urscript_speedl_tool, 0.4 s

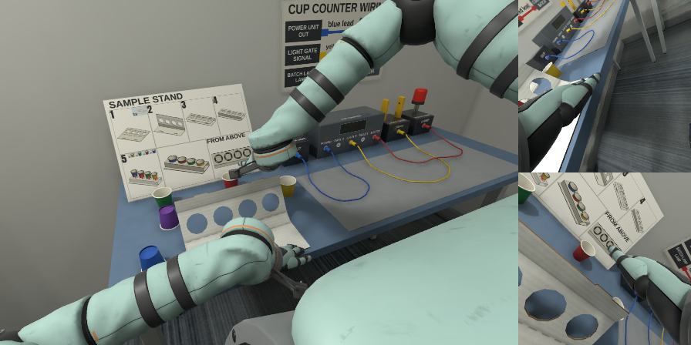R -12 350 536, 3 99 15, -24 -14 96, 24, tips 47 87 63, 22 118 85, 3 129 86. L 37 448 315, 9 99 -8, -40 -4 -91, 25, tips 46 -87 62, 22 -120 81, 4 -129 86. Base. Camera 444, -2 51 86, 100 4 0

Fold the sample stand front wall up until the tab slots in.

speedl(in_tool([0.003, -0.002, 0.065, 0.00, 0.00, 0.00]), a=5) # right
rq_move(182) # right
set_thumb([0.000, 0.000, 0.000]) # right
set_index([0.000, -0.004, 0.004]) # right
set_middle([0.000, 0.000, 0.000]) # right
speedl(in_tool([0.000, 0.000, 0.000, 0.00, 0.00, 0.00]), a=5) # left
rq_move(226) # left
set_thumb([0.000, 0.000, 0.000]) # left
set_index([0.000, 0.000, 0.000]) # left
set_middle([0.000, 0.000, 0.000]) # left
set_base([0.000, 0.000, 0.000])
